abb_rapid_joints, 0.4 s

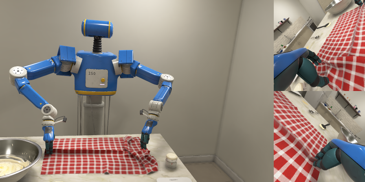R joints 49 67 -79 104 29 -46 77, 569 -264 21, 0 0 -100, 100 -1 0, 0, tips 15 36 125, 21 49 125, 6 48 125. L joints 51 63 -64 87 75 -38 4, 638 248 82, 0 1 -100, -85 53 0, 54, tips 15 -12 124, 21 -81 125, 4 -81 125. Torso joints 763. Base. Camera 1777 -112 672, -94 24 -23, 22 97 8
T_ROB_R: MoveAbsJ [49.2,66.7,-78.7,103.5,29.5,-45.6,76.6], vmax, fine, tool0;
T_ROB_R: g_MoveTo 0.0;
T_ROB_R: Set_thumb [14.8,35.6,125.2];
T_ROB_R: Set_index [21.4,49.0,125.2];
T_ROB_R: Set_middle [6.1,48.1,124.9];
T_ROB_L: MoveAbsJ [51.0,62.5,-64.5,87.2,75.1,-37.7,4.0], vmax, fine, tool0;
T_ROB_L: g_MoveTo 53.8;
T_ROB_L: Set_thumb [15.0,-12.3,123.9];
T_ROB_L: Set_index [21.1,-80.8,125.0];
T_ROB_L: Set_middle [3.9,-81.3,125.1];
Set_torso [762.9];
Set_base [0.0,0.0,0.0];

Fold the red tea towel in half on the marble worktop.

T_ROB_R: MoveAbsJ [49.3,66.6,-78.7,103.4,29.5,-45.6,76.5], vmax, fine, tool0;
T_ROB_R: Set_thumb [19.4,73.8,106.3];
T_ROB_R: Set_index [17.8,23.9,111.8];
T_ROB_R: Set_middle [5.0,37.7,118.9];
T_ROB_L: MoveAbsJ [44.0,64.5,-61.6,97.9,46.3,-44.5,45.1], vmax, fine, tool0;
T_ROB_L: g_MoveTo 54.5;
T_ROB_L: Set_thumb [15.1,-11.7,123.9];
T_ROB_L: Set_index [21.1,-81.2,125.0];
Set_base [0.0,-0.2,0.0];
